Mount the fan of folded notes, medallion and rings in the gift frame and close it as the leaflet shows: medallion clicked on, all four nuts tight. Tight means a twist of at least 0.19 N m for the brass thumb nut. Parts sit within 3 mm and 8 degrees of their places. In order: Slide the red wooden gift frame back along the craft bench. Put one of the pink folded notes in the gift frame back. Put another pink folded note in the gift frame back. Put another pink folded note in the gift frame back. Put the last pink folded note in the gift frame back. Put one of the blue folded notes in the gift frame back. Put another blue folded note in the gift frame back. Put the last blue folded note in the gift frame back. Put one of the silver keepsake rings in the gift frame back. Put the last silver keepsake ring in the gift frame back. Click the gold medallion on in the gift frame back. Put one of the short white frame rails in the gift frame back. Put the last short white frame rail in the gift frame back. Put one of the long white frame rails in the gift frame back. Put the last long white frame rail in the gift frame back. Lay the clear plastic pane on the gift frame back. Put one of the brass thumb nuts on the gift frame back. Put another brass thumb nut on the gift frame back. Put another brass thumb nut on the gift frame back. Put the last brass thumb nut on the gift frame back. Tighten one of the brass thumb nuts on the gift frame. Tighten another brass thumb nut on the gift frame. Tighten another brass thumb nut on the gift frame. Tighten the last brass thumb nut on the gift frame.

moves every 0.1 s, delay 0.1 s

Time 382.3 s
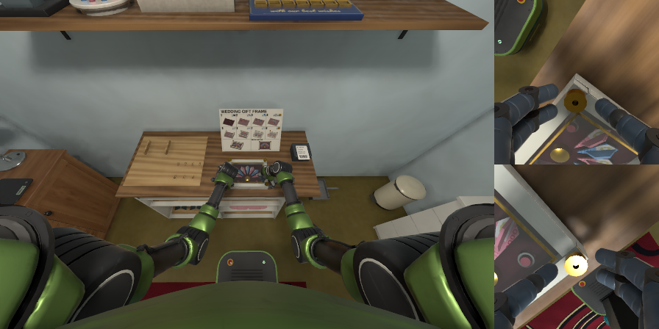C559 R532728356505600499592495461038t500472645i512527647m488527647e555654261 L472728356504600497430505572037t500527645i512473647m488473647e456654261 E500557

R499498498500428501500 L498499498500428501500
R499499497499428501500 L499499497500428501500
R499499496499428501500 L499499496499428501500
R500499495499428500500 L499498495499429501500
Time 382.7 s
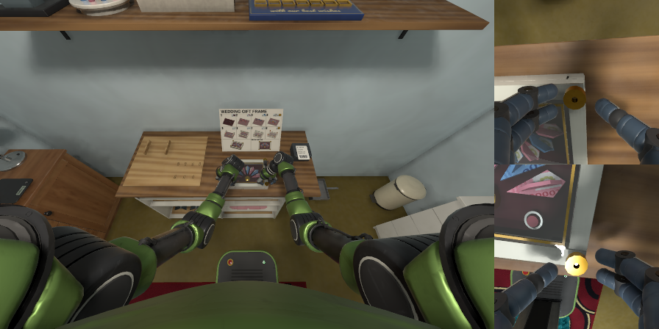C559 R532728356503600503589495545038t500472645i512527647m488527647e554649274 L472728356504600502400504493037t500527645i512473647m488473647e460648273 E500557

R500499495499429500500 L499498495498429500500
R501498495499429499500 L500498494499429500500
R501498495502429498500 L500498495500428498500
R502499495505428498500 L500499495502428497500
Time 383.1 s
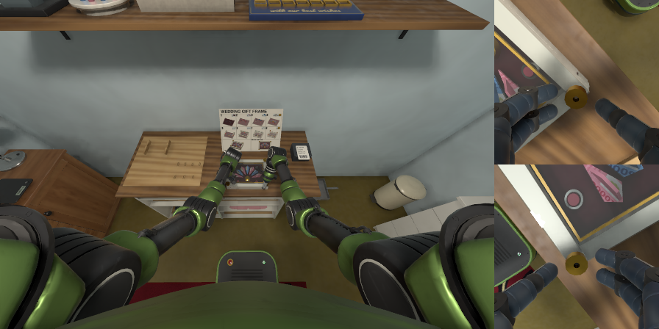C559 R532727355500600506525494597038t500472645i512527647m488527647e550644282 L472728355502600505440505420037t500527645i512473647m488473647e460643283 E500557

R502499496502428498500 L500499495501428498500
R502499497497428497500 L501499496498428499500
R502499499496428496500 L502499497496428498500
R502500499497428497500 L502499499497428498500
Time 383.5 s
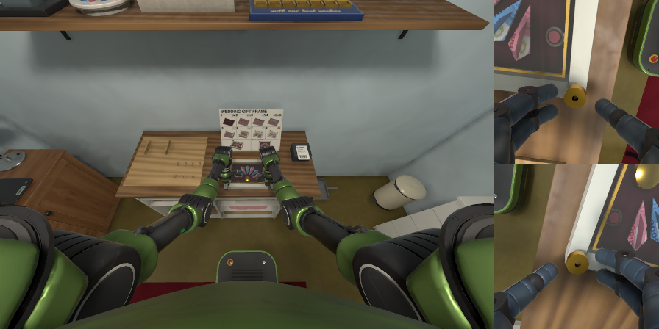C559 R533727355496600504442494582038t500472645i512527647m488527647e546644283 L472728355498600505522505403037t500527645i512473647m488473647e456643285 E500557

R501500500499428498500 L502500499499428498500
R501500499500428498500 L501499499500428499500
R501499499501428499500 L501500498501428499500
R501500499502428499500 L501500499501428499500
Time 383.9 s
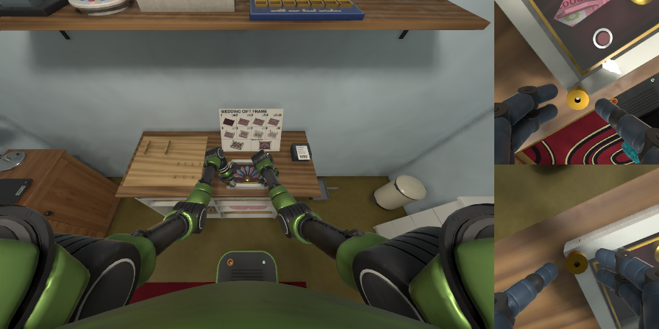C559 R533727355495600499401495509038t500472645i512527647m488527647e545648274 L473728355495600501588505453037t500527645i512473647m488473647e452648275 E500557

R501500500502428499500 L501500500501428499500
R500501500502428499500 L501500501502428499500
R500503501501429500500 L501503501502428499500
R500505500501429500500 L500505500502429500500
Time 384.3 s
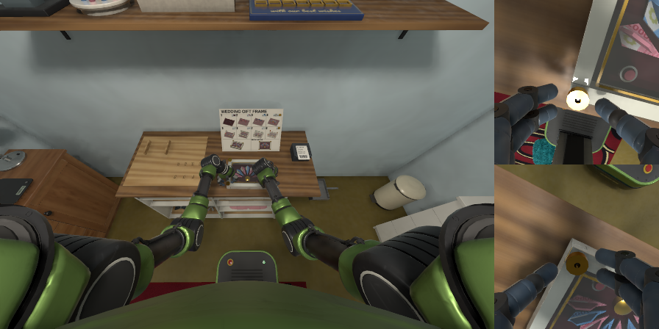C559 R533728356498600495429495430038t500472645i512527647m488527647e549653262 L473728356496600497593505537037t500527645i512473647m488473647e450653263 E500557

R500506500502433501500 L500506500502433500500
R499506500503437501500 L500506500502438500500
R499504501503450501500 L500505501503450500500
R499502501503470501500 L501502501503469500500
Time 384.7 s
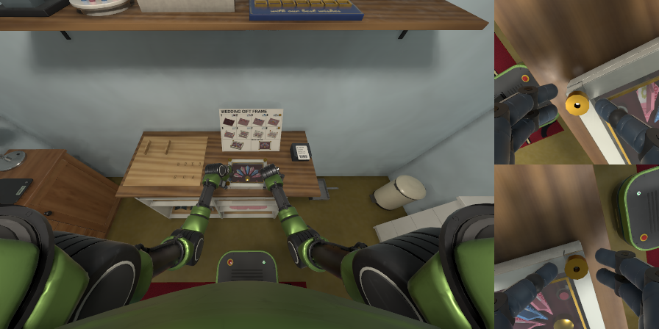C559 R532730356501600495496495400038t500472645i512527647m488527647e553655256 L472730356499600495542505590037t500527645i512473647m488473647e451655256 E500557

R500501500502487501500
hold
hold
R500500499500500500500
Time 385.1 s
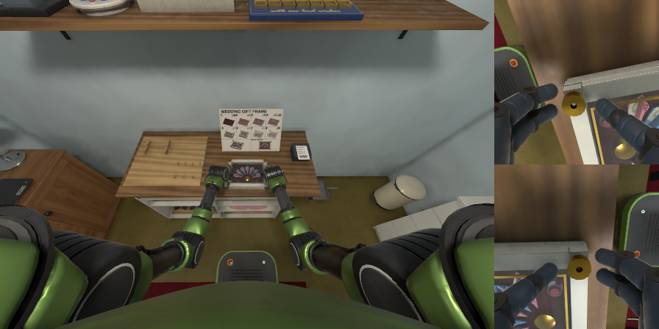C559 R532730356501600497508496400038t500472645i512527647m488527647e553655254 L473730357499600497531504595037t500527645i512473647m488473647e451655255 E500557

hold
Rt500507500i500493500m500492500 Lt500493501i500508500m500508500
Rt500511500i500488500m500487500 Lt500489501i500513500m500512500
Rt500512500i500488500m500487500 Lt500488500i500513500m500512500
Rt500502500i500498500m500497499 Lt500496499i500503499m500503499
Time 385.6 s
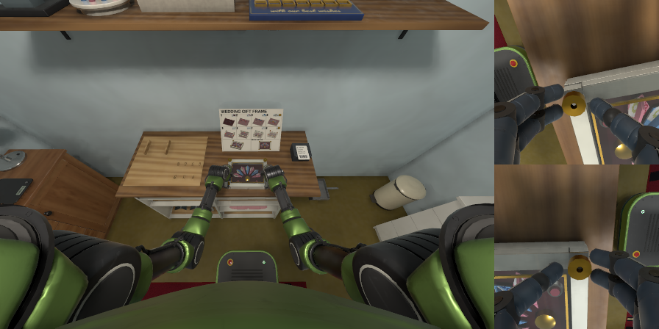C559 R532730357501600496508496400019t500482645i512518647m488518647e553655255 L473730357499600497531504595018t500518646i512483647m488482647e451655255 E500557

Rt500503499i500498499m500496498 Lt500495497i500504498m500505498
Rt500508496i500494497m500493496 Lt500491496i500506497m500508497
Rt500509496i500493497m500492497 Lt500490496i500507497m500509497
Rt500505498i500496498m500494498 Lt500490497i500507498m500510497
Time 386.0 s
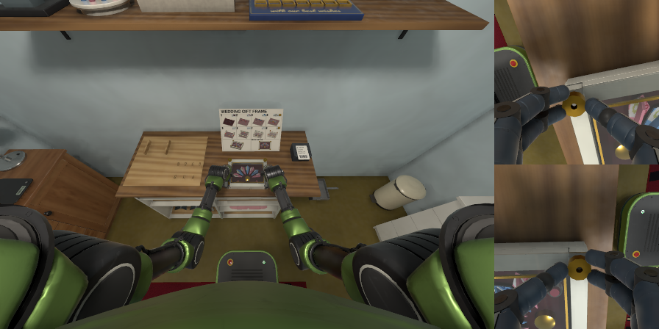C559 R532730356501600496508496400016t500484644i512517646m488517646e553655255 L473730357499600496531504595015t500516645i512485646m488483646e451655255 E500557

R500500498500509500500t500506498i500494498m500492498 L500500498500509500500
R501500497499527500500 L501500496500527500500t500490496
R501500497499544500500t500507498 L501500496499544500500
R501500498499557500500 L501500495499557500500t500489496i500506498
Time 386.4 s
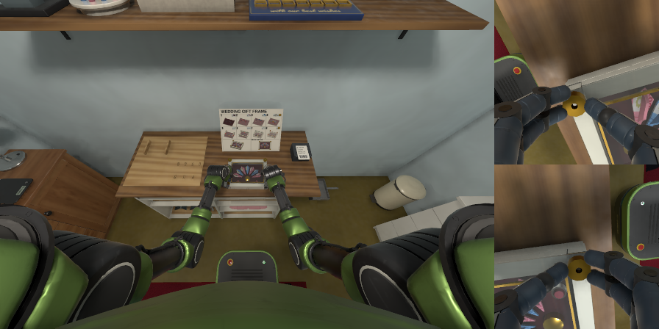C559 R533730356499600495482495402016t500483644i512516646m488517646e552655256 L473730356498600496554504584014t500517645i512486646m488485646e451655256 E500557

R501500498500565500500t500507498i500496499 L501500495500565500500
R501499498501570499500t500508497i500495499m500492497 L501500495500570499500
R501499497501572499500t500509497m500490497 L500500495500572499500
R501499497500572499500t500510496i500493498m500489496 L500500495499573499500
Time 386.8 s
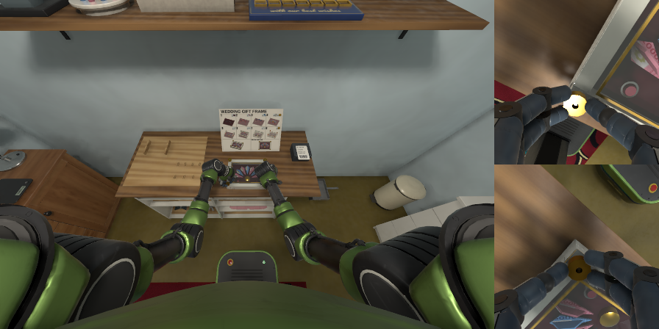C559 R533730356495600497417495445016t500483644i512516646m488517647e548653264 L473730356495600500598505519014t500517645i512486646m488485646e450653265 E500557

R501499497500572499500 L500500494499572499500
R501499497499572499500 L499500494498572499500
R501499496499571499500 L498499494498572500500
R500499496499571500500 L498499494498572500500
